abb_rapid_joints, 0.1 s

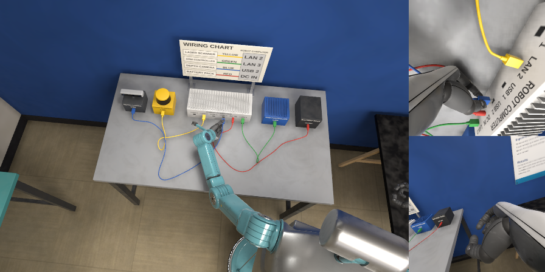R joints -11 66 10 119 97 -31 35, 449 -276 181, 15 85 -50, 99 -15 4, 8, tips 18 30 106, 18 64 108, 7 43 74. L joints 27 31 29 65 55 -74 129, 561 538 39, 96 -26 -12, 14 9 99, 1, tips 15 -35 125, 16 -56 126, 6 -45 63. Torso joints 339. Base. Camera -112 390 1434, 37 14 -92, 36 -93 1
T_ROB_R: MoveAbsJ [-11.2,65.8,9.5,119.4,96.7,-30.6,34.9], vmax, fine, tool0;
T_ROB_R: g_MoveTo 8.2;
T_ROB_R: Set_thumb [18.0,30.2,106.2];
T_ROB_R: Set_index [17.6,63.7,107.7];
T_ROB_R: Set_middle [6.6,43.1,74.0];
T_ROB_L: MoveAbsJ [26.5,31.2,29.3,64.7,54.8,-74.2,128.7], vmax, fine, tool0;
T_ROB_L: g_MoveTo 0.8;
T_ROB_L: Set_thumb [14.6,-34.7,124.7];
T_ROB_L: Set_index [16.4,-55.6,126.5];
T_ROB_L: Set_middle [6.2,-45.4,62.9];
Set_torso [338.7];
Set_base [0.0,0.0,0.0];

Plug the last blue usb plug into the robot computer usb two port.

T_ROB_R: g_MoveTo 8.6;
T_ROB_R: Set_thumb [18.0,30.3,106.2];
T_ROB_R: Set_index [17.5,64.1,107.6];
T_ROB_R: Set_middle [6.6,43.2,74.2];
T_ROB_L: MoveAbsJ [27.9,31.6,29.1,62.5,55.4,-74.6,128.0], vmax, fine, tool0;
T_ROB_L: g_MoveTo 0.1;
T_ROB_L: Set_thumb [15.5,-45.1,121.6];
T_ROB_L: Set_index [18.0,-44.5,122.9];
T_ROB_L: Set_middle [6.2,-45.1,63.3];
Set_base [0.0,0.1,0.0];
